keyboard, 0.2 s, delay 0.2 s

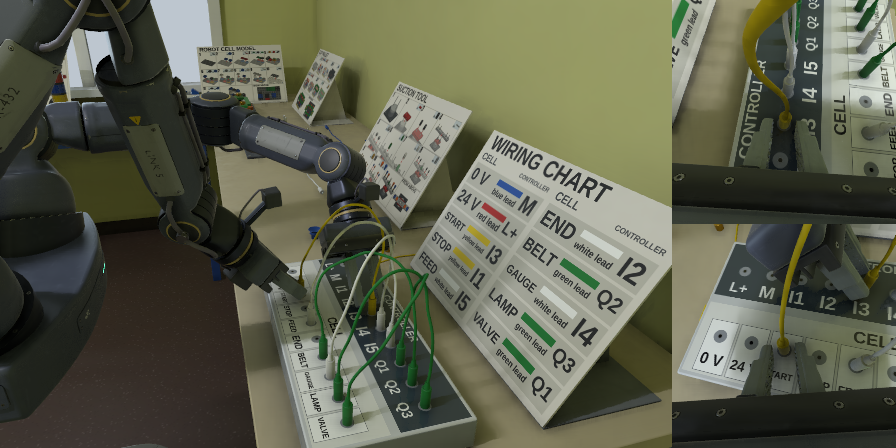R -70 422 668, 56 75 35, 53 0 -85, 22. L 50 423 639, 19 75 -63, -96 0 -29, 22. Base. Camera 1267, 0 42 91, 100 0 0

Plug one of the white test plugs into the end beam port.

R> a12 r4 s7 L> a5 r1 w16
